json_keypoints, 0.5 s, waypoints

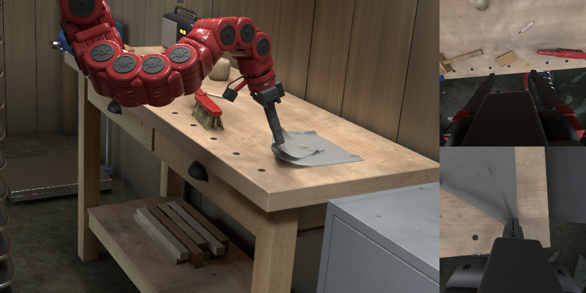R 572 -308 75, 38 -7 -92, -16 -99 1, 1. L 609 379 302, 0 0 -100, 0 -100 0, 80. Camera -335 -1637 595, 47 82 -32, 88 -47 7
{"right": {"points": [526.7, -299.3, 185.4, 574.0, -297.0, 74.6, 570.4, -318.2, 74.7]}, "left": {"points": [609.7, 379.3, 421.7, 609.4, 329.1, 301.8, 609.3, 429.1, 301.6]}}

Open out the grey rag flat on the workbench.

{"right": {"points": [485.9, -293.3, 134.1, 531.5, -292.9, 22.6, 527.4, -312.5, 22.7]}, "left": {"points": [609.0, 379.6, 421.9, 608.9, 329.4, 302.0, 608.9, 429.4, 301.8]}}
